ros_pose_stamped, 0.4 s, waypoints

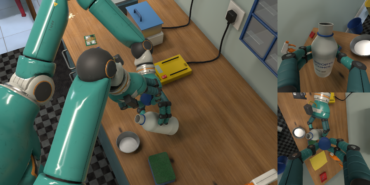R 431 257 294, 31 38 -87, 74 49 47, 19, tips 0 -18 144, 12 21 146, -12 15 146. L 453 290 142, 45 -78 -44, -68 3 -73, 51, tips 0 35 145, 12 -33 146, -12 -33 146. Camera 542 -120 891, -19 54 -82, 94 33 0
right_pose: {position: {x: 0.4307, y: 0.2573, z: 0.2944}, orientation: {x: 0.442, y: 0.860, z: 0.249, w: 0.051}}
right_gripper: {position: 0.0189}
right_thumb: {thumb_x: 0.0000, thumb_y: -0.0177, thumb_z: 0.1443}
right_index: {index_x: 0.0115, index_y: 0.0214, index_z: 0.1464}
right_middle: {middle_x: -0.0115, middle_y: 0.0153, middle_z: 0.1456}
left_pose: {position: {x: 0.4528, y: 0.2897, z: 0.1422}, orientation: {x: 0.457, y: -0.716, z: 0.528, w: 0.024}}
left_gripper: {position: 0.0506}
left_thumb: {thumb_x: 0.0000, thumb_y: 0.0349, thumb_z: 0.1452}
left_index: {index_x: 0.0115, index_y: -0.0328, index_z: 0.1460}
left_middle: {middle_x: -0.0115, middle_y: -0.0327, middle_z: 0.1460}

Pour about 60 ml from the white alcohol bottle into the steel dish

right_pose: {position: {x: 0.4308, y: 0.2574, z: 0.2939}, orientation: {x: 0.442, y: 0.860, z: 0.248, w: 0.051}}
right_gripper: {position: 0.0044}
right_thumb: {thumb_x: 0.0000, thumb_y: 0.0187, thumb_z: 0.1218}
right_index: {index_x: 0.0115, index_y: -0.0135, index_z: 0.1284}
right_middle: {middle_x: -0.0115, middle_y: -0.0126, middle_z: 0.1309}
left_pose: {position: {x: 0.4445, y: 0.2803, z: 0.1419}, orientation: {x: 0.405, y: -0.752, z: 0.519, w: 0.011}}
left_gripper: {position: 0.0356}
left_thumb: {thumb_x: 0.0000, thumb_y: -0.0082, thumb_z: 0.1254}
left_index: {index_x: 0.0115, index_y: 0.0014, index_z: 0.1348}
left_middle: {middle_x: -0.0115, middle_y: 0.0021, middle_z: 0.1338}
